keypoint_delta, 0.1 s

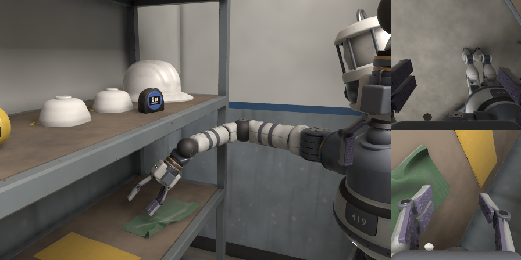R -176 467 932, -64 72 -26, -67 -69 -27, 72. L 269 174 418, 0 100 0, -39 0 92, 120. Camera 1309, 0 23 97, 100 0 0

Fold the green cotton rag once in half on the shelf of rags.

R490519497504499488511499474 L500500500
